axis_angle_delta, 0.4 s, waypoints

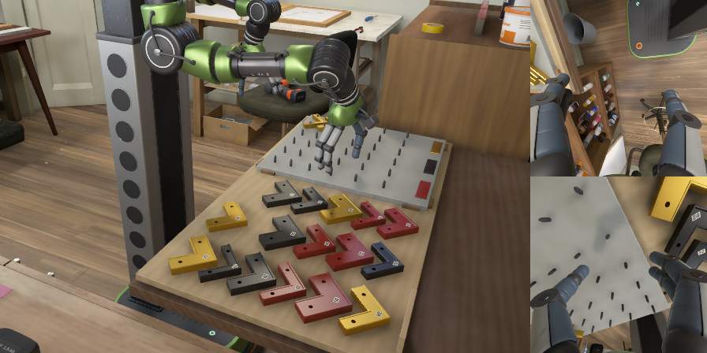R 496 -124 964, 0 1 -100, -43 -90 -1, 84, tips 0 -51 145, 12 50 147, -12 51 147. L 136 202 971, 26 -10 -96, -94 22 -27, 126, tips 0 75 145, 12 -74 147, -12 -74 147. Base. Camera 713 -1052 1420, -35 81 -48, 91 41 3

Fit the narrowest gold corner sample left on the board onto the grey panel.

right position: 5.8 -15.0 0.0; rotation: -0.70 0.22 -0.68 0.8; gripper: 8.5; thumb: 0.0 0.0 0.0; index: 0.0 0.0 0.0; middle: 0.0 0.0 0.0
left position: 0.0 0.0 0.0
base: 0.0 0.0 0.0
